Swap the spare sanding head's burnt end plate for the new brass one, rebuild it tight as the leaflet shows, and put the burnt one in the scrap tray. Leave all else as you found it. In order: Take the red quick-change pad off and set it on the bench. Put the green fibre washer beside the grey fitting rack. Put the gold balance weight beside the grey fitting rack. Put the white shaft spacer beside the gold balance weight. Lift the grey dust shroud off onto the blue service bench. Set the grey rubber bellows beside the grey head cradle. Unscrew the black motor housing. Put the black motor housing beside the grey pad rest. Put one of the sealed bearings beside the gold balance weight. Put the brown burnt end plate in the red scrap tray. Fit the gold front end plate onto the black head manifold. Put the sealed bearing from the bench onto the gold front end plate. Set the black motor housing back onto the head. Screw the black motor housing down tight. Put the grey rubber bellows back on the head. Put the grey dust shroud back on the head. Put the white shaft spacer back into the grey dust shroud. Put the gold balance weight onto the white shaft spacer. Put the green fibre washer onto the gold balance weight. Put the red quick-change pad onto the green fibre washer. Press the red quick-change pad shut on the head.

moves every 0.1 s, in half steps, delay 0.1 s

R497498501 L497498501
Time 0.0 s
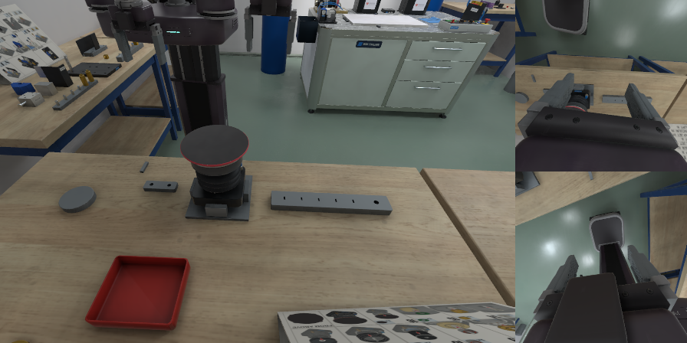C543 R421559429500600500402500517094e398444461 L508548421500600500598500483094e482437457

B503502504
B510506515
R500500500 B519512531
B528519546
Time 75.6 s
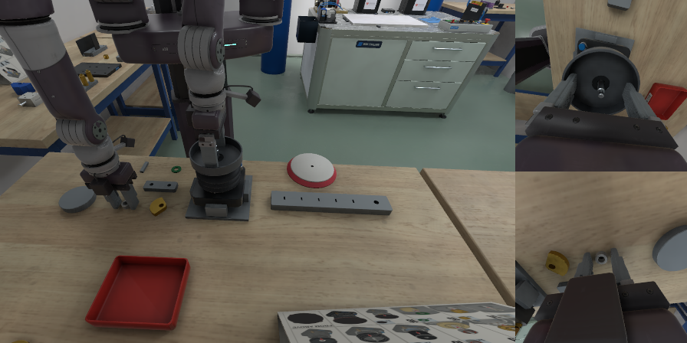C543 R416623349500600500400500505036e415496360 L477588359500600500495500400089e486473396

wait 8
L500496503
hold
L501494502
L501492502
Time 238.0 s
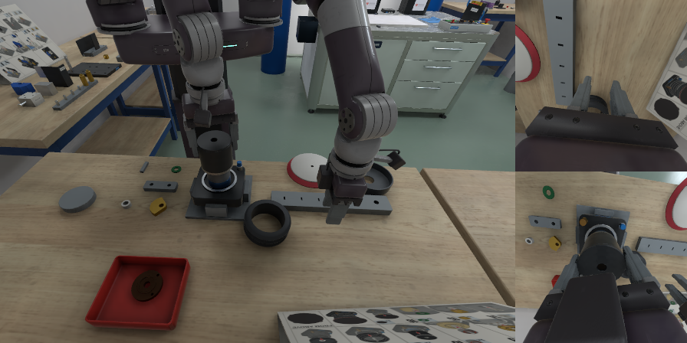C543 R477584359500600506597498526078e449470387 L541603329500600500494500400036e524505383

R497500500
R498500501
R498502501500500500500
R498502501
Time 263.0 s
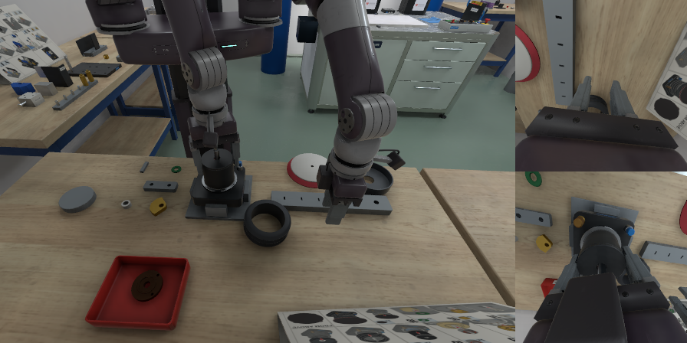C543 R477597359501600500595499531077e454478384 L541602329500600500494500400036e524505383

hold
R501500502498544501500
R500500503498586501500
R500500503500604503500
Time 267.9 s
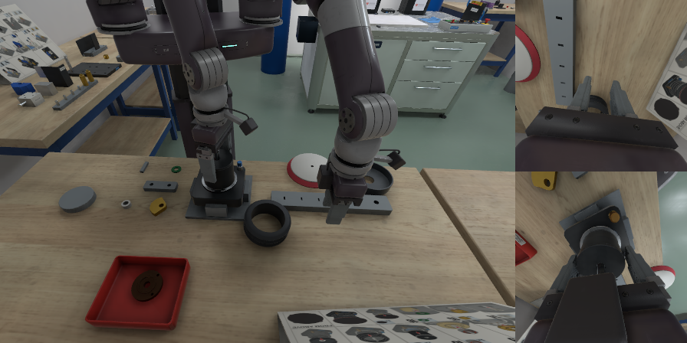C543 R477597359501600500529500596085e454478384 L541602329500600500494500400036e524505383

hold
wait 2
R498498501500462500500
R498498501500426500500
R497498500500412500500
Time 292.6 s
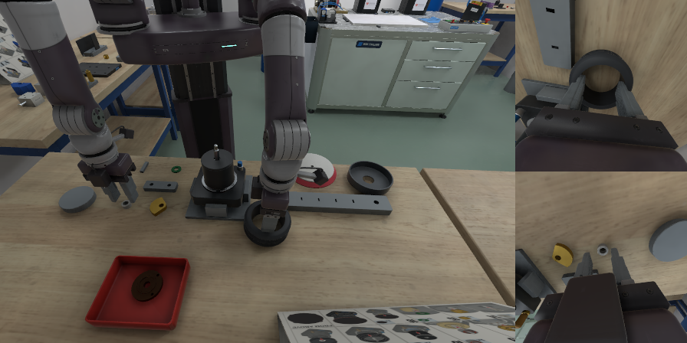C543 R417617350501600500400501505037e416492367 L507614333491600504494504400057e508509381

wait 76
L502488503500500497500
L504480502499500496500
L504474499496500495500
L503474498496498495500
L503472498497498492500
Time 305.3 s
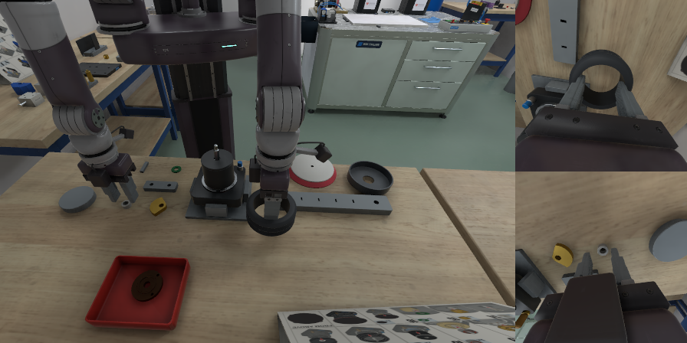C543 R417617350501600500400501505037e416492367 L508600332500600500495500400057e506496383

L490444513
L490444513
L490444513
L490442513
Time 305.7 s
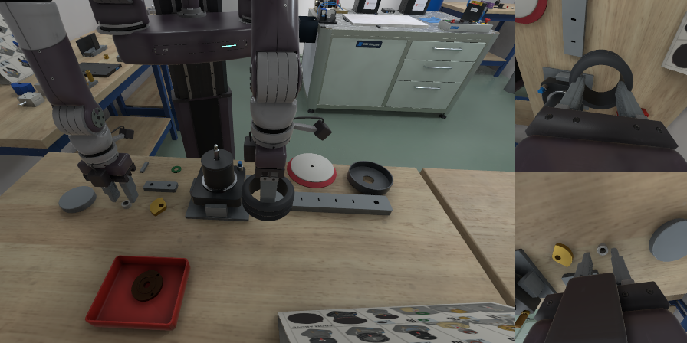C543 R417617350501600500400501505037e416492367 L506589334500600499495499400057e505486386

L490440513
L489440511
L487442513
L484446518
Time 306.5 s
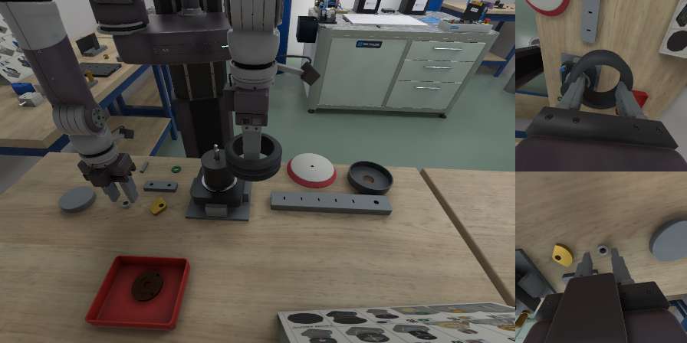C543 R417617350501600500400501505037e416492367 L497569341500600499495499400057e500468395

L458494540
L456494542
L456494542
L458494540
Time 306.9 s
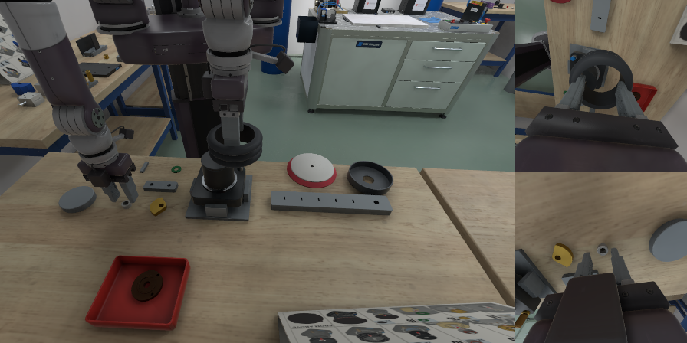C543 R417617350501600500400501505037e416492367 L488567349500600500495500400057e495463399

L458494540
L460498539
L465514533
L474532525
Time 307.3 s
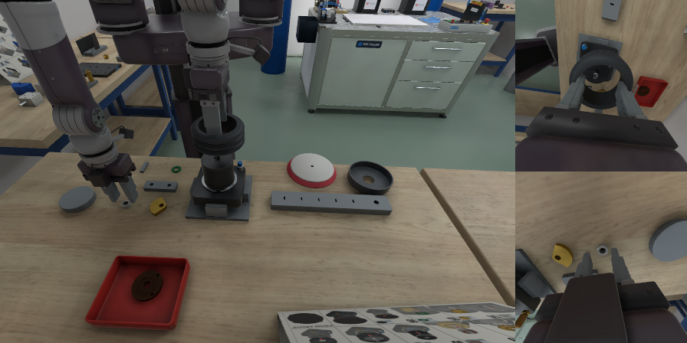C543 R417617350501600500400501505037e416492367 L479567357500600500495500400057e490460404

L487540513
L496540505
L502534503
L505526504500502500500
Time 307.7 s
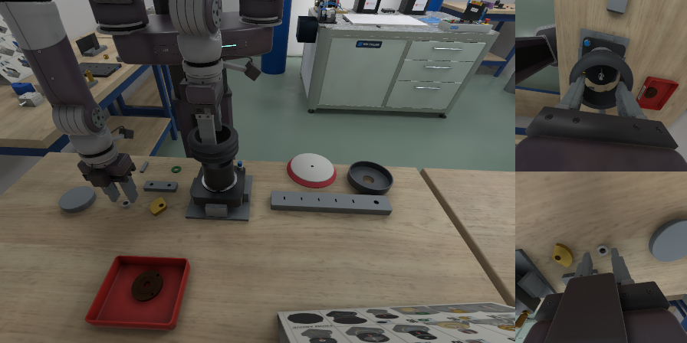C543 R417617350501600500400501505037e416492367 L476576359500600500495500400057e487464402

L505512504
hold
hold
hold
hold
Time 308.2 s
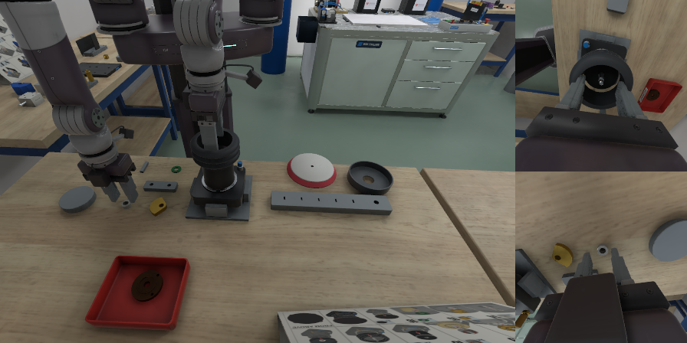C543 R417617350501600500400501505037e416492367 L477579359500600500495500400057e487466400

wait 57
L501500504
hold
hold
L501500502
L501504502
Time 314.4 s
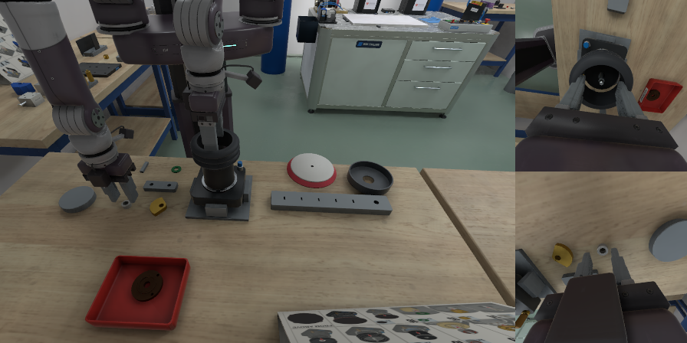C543 R417617350501600500400501505037e416492367 L477579359500600500495500400057e487466400

L502506503
L501506504
L501504504
L500504503
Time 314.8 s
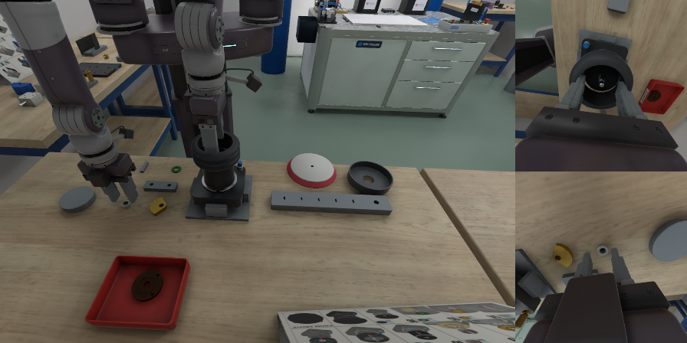C543 R417617350501600500400501505037e416492367 L477581359500600500495500400057e487467400

L500506503
L500506503
L501508504
L502510503
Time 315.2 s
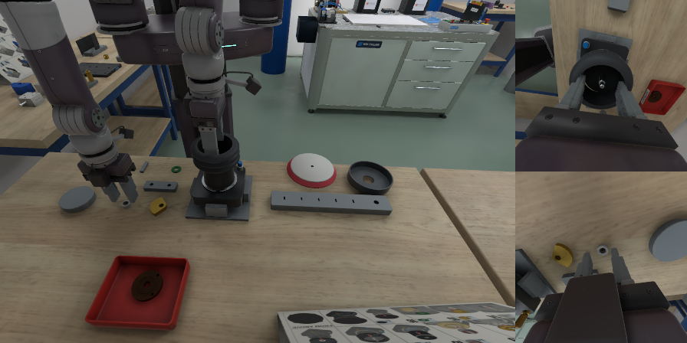C543 R417617350501600500400501505037e416492367 L476582359500600500495500400057e487468399

L502510503
L502510503
L501510502
L500510503
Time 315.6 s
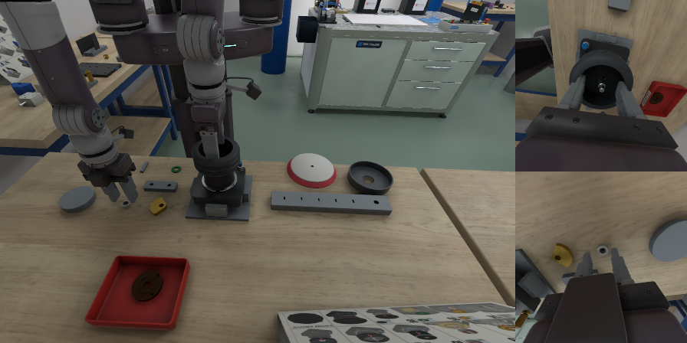C543 R417617350501600500400501505037e416492367 L477585359500600500495500400057e487470398

L501508504
L502508503
L502506503
L501504502
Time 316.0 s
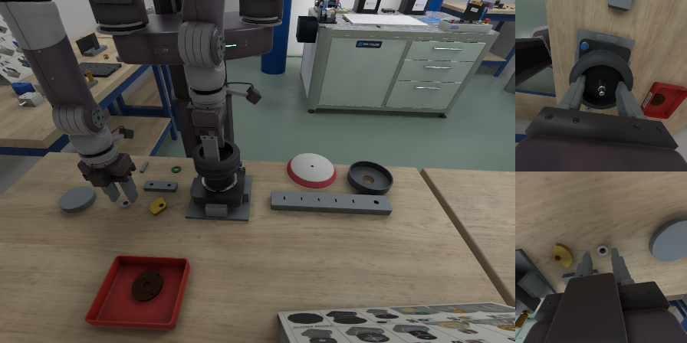C543 R417617350501600500400501505037e416492367 L477587359500600500495500400057e486472397

L501504502
L501504502
hold
L501502502
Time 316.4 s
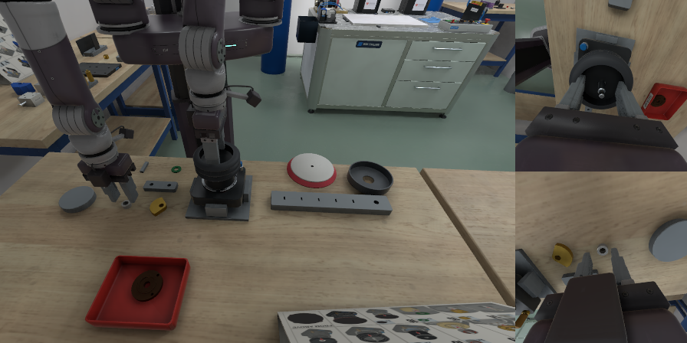C543 R417617350501600500400501505037e416492367 L477589359500600500495500400057e486473396

hold
hold
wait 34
L501500504
L501502504500500500490
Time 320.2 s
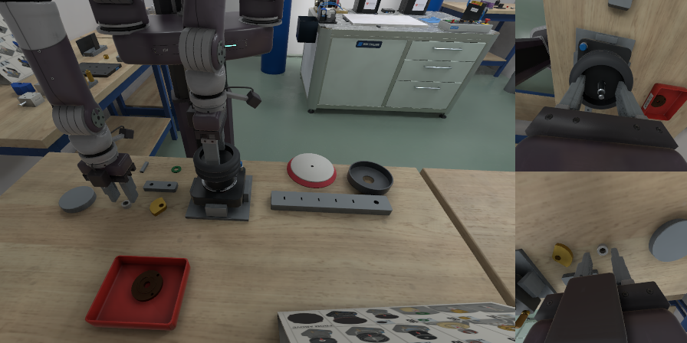C543 R417617350501600500400501505037e416492367 L477589359500600500495500400057e486473396

L501500504500500500490
L501498502500500500510
hold
hold
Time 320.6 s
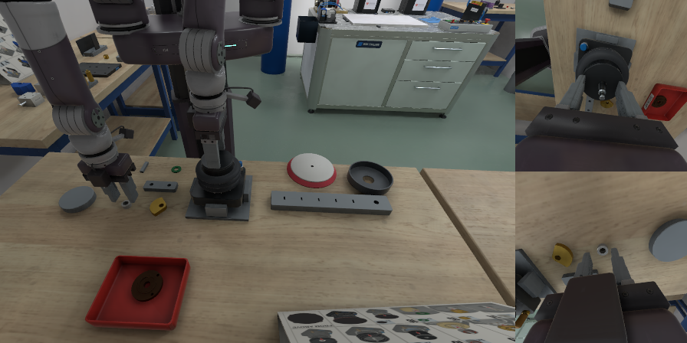C543 R417617350501600500400501505037e416492367 L477589359500600500495500400056e486474396

hold
L502498503500500500496
hold
hold
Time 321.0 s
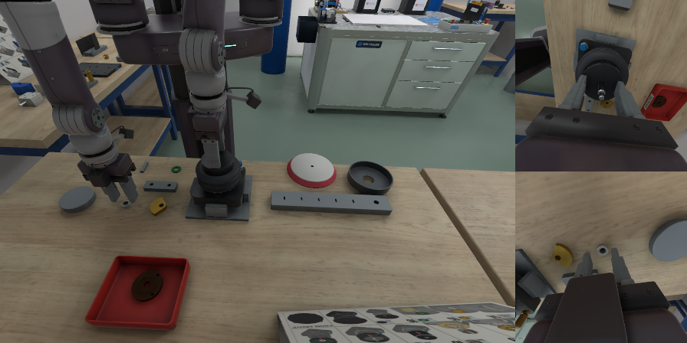C543 R417617350501600500400501505037e416492367 L477589359500600501495501400053e486474396

L500498503
L500498503498500501496
hold
hold
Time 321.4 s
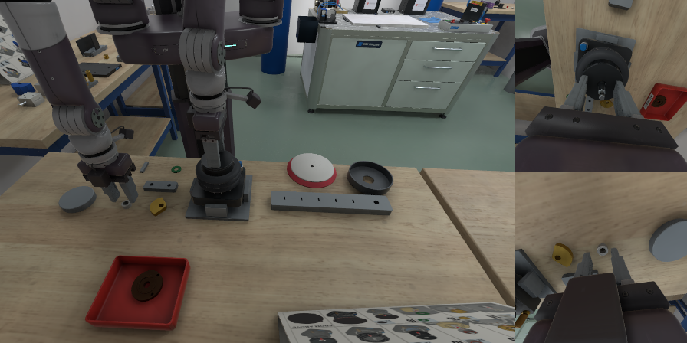C543 R417617350501600500400501505037e416492367 L477589359500600500495500400049e486473396

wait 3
L500480503500500500503
L501456504500498500509
L515434506
L533430510502500499513
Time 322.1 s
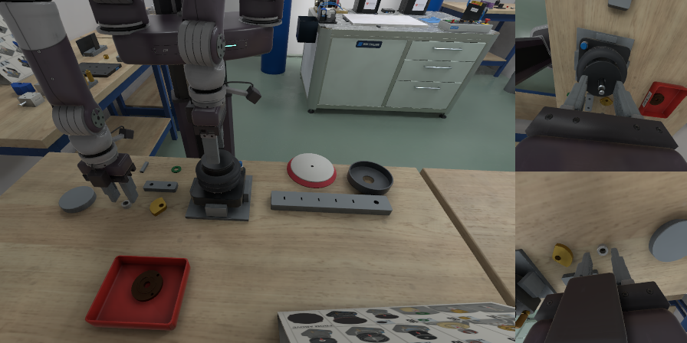C543 R417617350501600500400501505037e416492367 L476587359500600500495500400049e487470398

L559454514502500499500
L582488517500500500517
L596508516
L599512514502500499504
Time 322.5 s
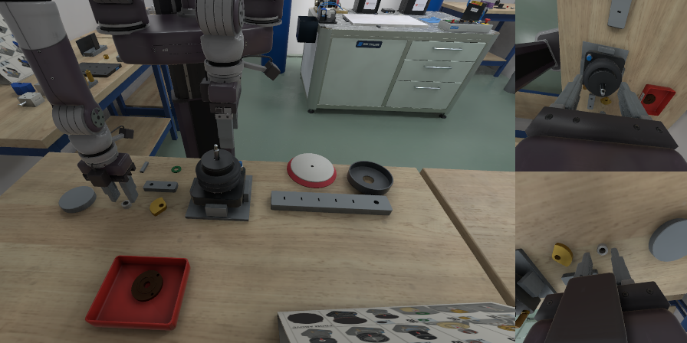C543 R417617350501600500400501505037e416492367 L488576361500600500495500400066e494462402

L598512512
L598510512500500497504
L595512515
L592516514499500498503
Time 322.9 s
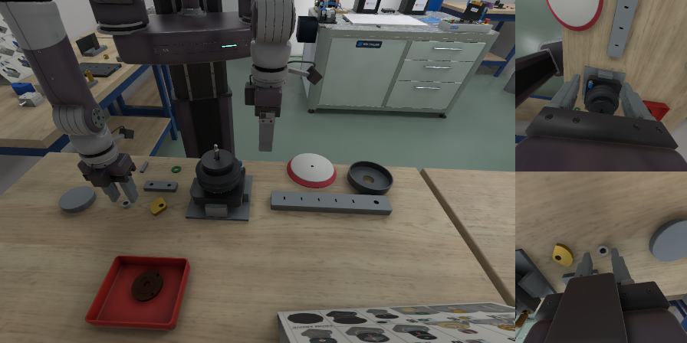C543 R417617350501600500400501505037e416492367 L508578363500600500495500400074e506463402

L589518514
L589520517
L589526520
L586532519
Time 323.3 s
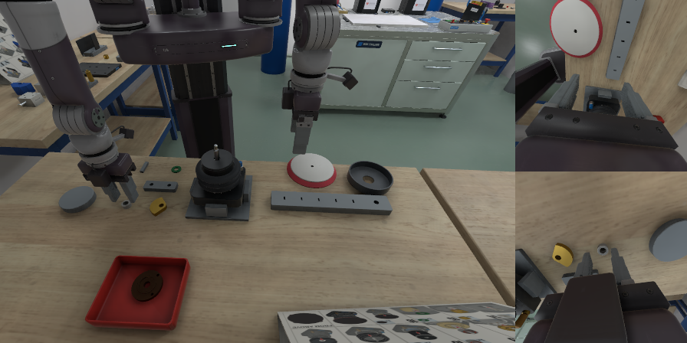C543 R417617350501600500400501505037e416492367 L527582366500600500495500400077e518465402

L586532516
L587530514
L587532511
L587534511500500497504
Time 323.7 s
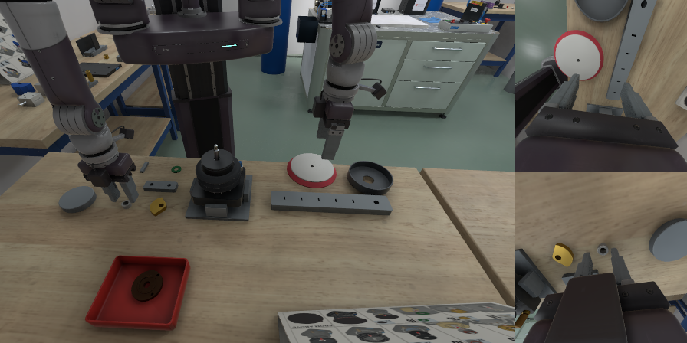C543 R417617350501600500400501505037e416492367 L545589369500600500495500400077e530472402

L587534511
L585532512
L589532514499498498497
L592532517
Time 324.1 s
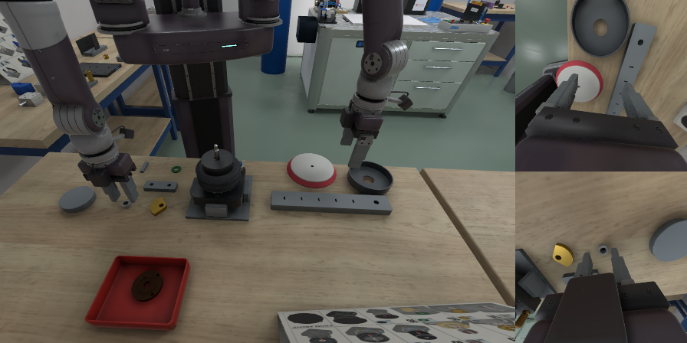C543 R417617350501600500400501505037e416492367 L563596371500600500495500400081e541480403

L589538514
L577548511
L550564509
L523570507
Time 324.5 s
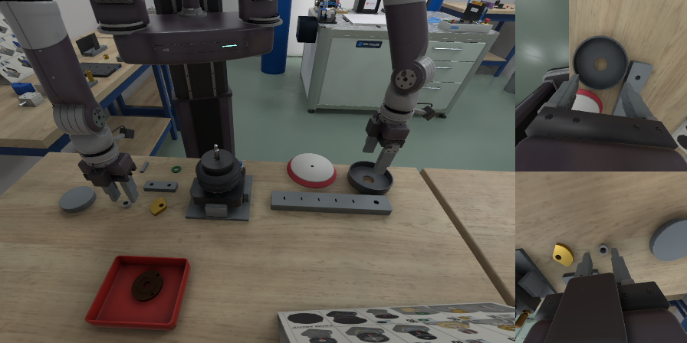C543 R417617350501600500400501505037e416492367 L581604373499600500496500400078e552492405

L505562504
L497544500
L496522501
hold
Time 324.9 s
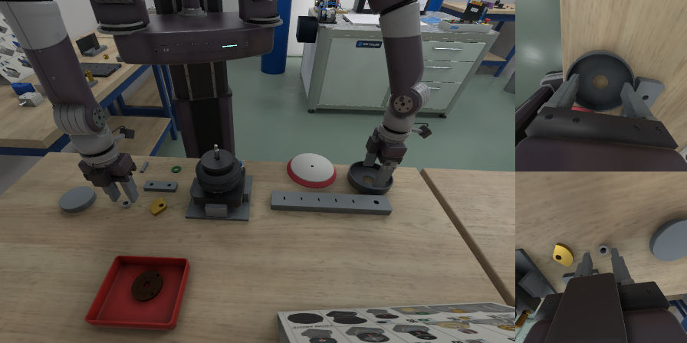C543 R417617350500600500400500505037e416492367 L584617374500600500496500400078e555504404

hold
hold
hold
L498500501
L497498500
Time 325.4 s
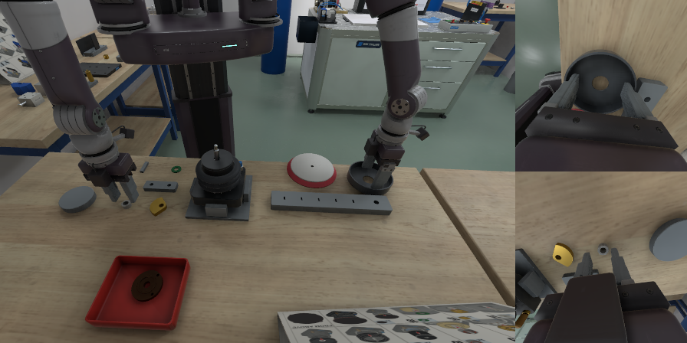C543 R417617350500600500400500505037e416492367 L584618374500600500496500400078e555505404

L497498500
hold
hold
hold
L495506504500500500507
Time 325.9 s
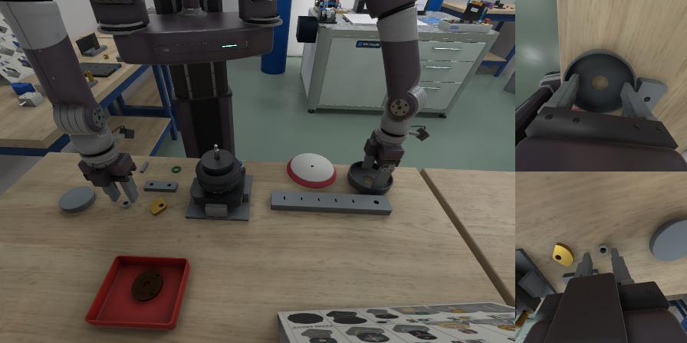C543 R417617350500600500400501505037e416492367 L584618374500600500496500400078e555505404

L494512505500500500511
hold
L497502502500500500506
hold
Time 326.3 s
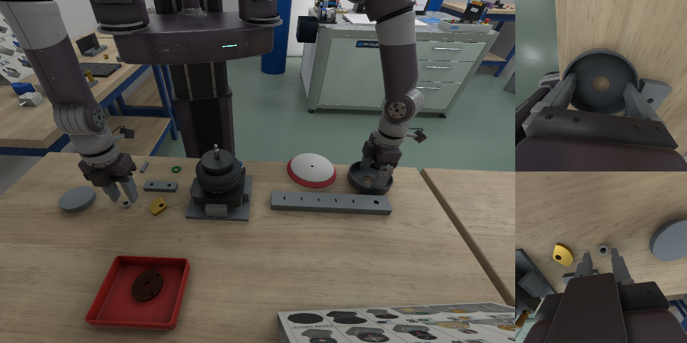C543 R417617350500600500400500505037e416492367 L583620374500600500496500400089e555506404

hold
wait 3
L496482501
L496464501500502500500
L498444497
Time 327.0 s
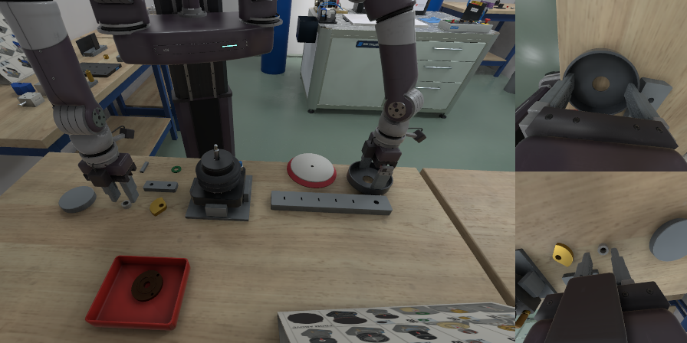C543 R417617350500600500400500505037e416492367 L583619374500600500496500400092e555505404

L493436498
L480436498
L466444499
L451456495
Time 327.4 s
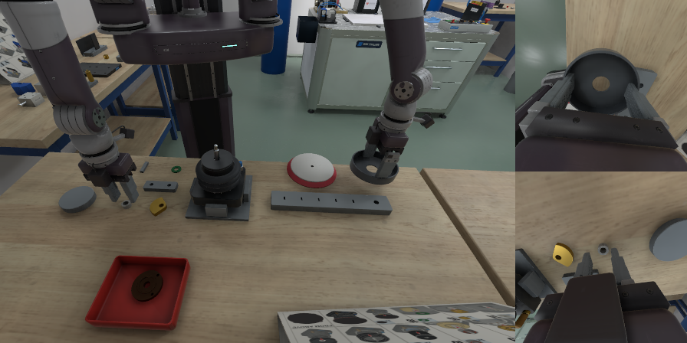C543 R417617350500600500400500505037e416492367 L581607373501600500495500400092e552494404

L441466493
L435470492
L435470492
L434468493500500503500
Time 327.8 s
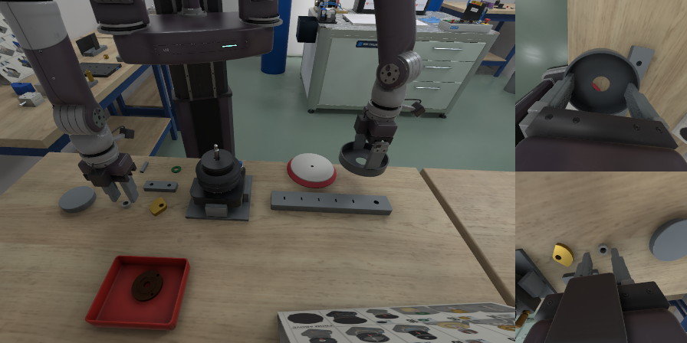C543 R417617350500600500400500505037e416492367 L570600372501600500495500400092e545484403

L435466495
L435466492
L437468491
L435470492
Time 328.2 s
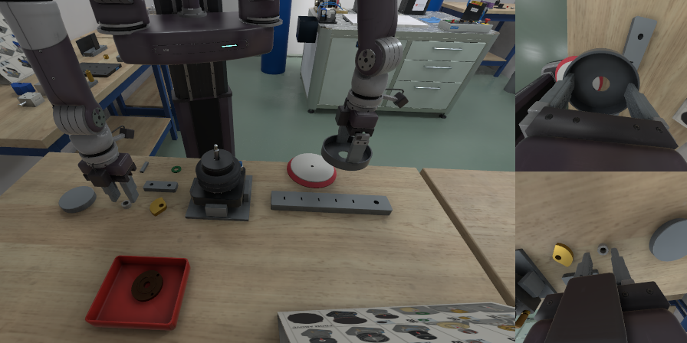C543 R417617350500600500400500505037e416492367 L556593370500600500495500400092e537476402

L434468493
L434468493
L434468493
L435468492
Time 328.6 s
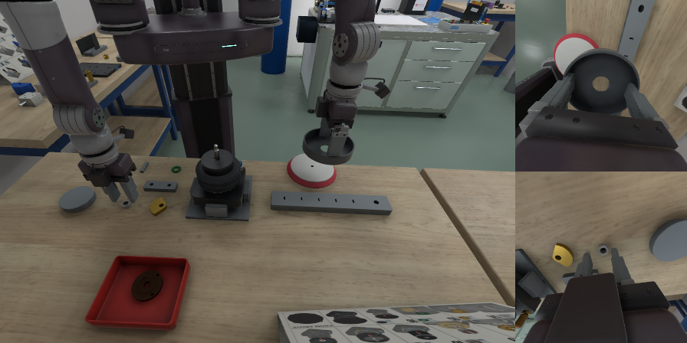C543 R417617350500600500400500505037e416492367 L543587368500600500495500400092e527470402

L437468491
L440468491
L439468494
L435468492
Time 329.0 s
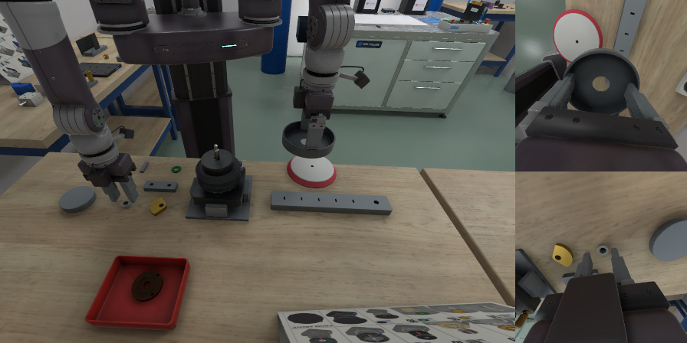C543 R417617350501600500400501505037e416492367 L529580366500600500495500400092e518465403

L433468492
L433472492
L434476490
L433484492
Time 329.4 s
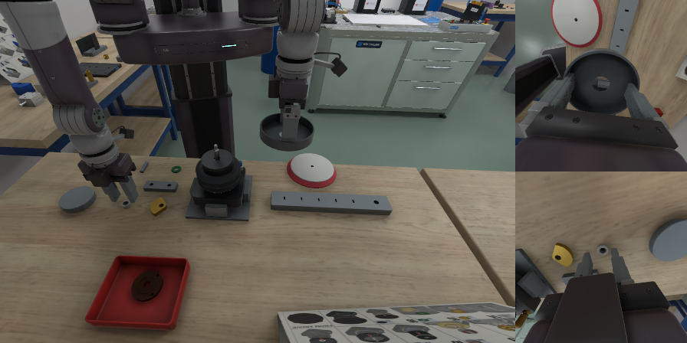C543 R417617350501600500400501505037e416492367 L515574364500600500495500400092e510460405

L433488492
L431492493
L430496491
L431498490
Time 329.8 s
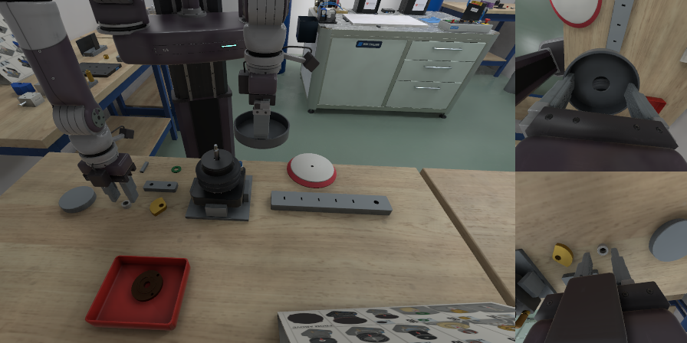C543 R417617350501600500400501505037e416492367 L501572362500600500495500400092e502459405

L431498490
L433496492
L437496494
L442510494
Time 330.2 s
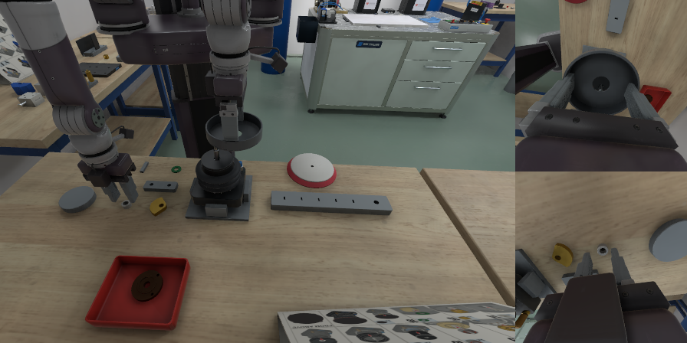C543 R417617350501600500400501505037e416492367 L486572360500600500495500400092e493460404

L452528494
L470542498
L488548501
L498542504
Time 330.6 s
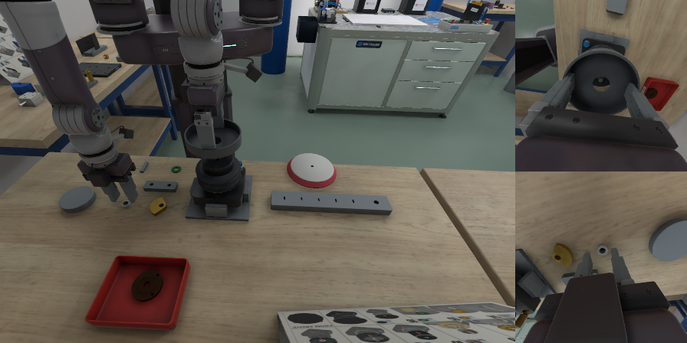C543 R417617350501600500400501505037e416492367 L476577358500600500495500400092e487465401

L502530503
L502514503
hold
hold
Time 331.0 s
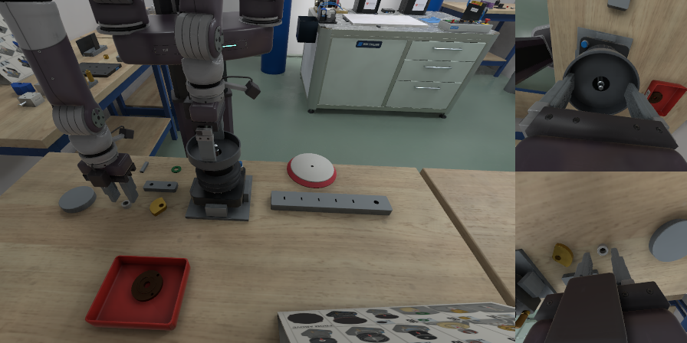C543 R417617350501600500400501505037e416492367 L476584359500600500495500400092e486470398

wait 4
L502498503
hold
L502498503
hold
hold
L502498503
L505498504
L506498505
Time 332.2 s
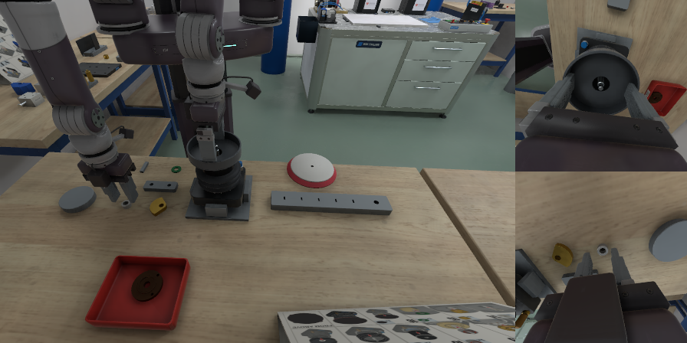C543 R417617350501600500400501505037e416492367 L476584359500600500495500400092e487470398

hold
L502500503
L501502502
L501504502
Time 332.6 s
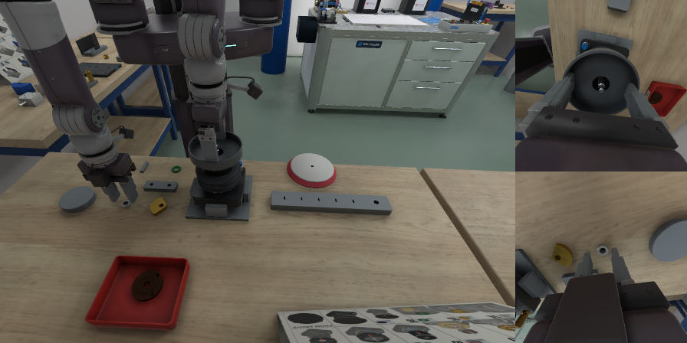C543 R417617350501600500400501505037e416492367 L477584359500600500495500400092e487470398

L501506502
L501506502
L501504502
L501502502
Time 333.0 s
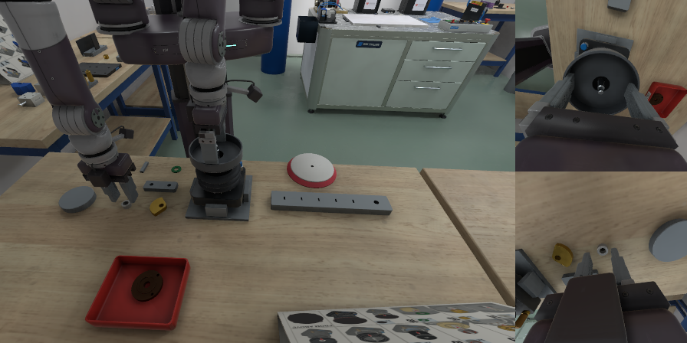C543 R417617350501600500400501505037e416492367 L477586359500600500495500400092e487471397

L501504502
L502504503
L501504504
L501502504
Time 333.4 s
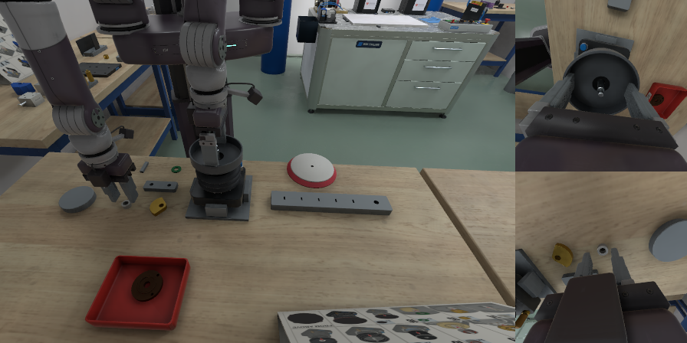C543 R417617350501600500400501505037e416492367 L477587359500600500495500400092e487472397

L502502503
L502502503
L501502502
L501504502
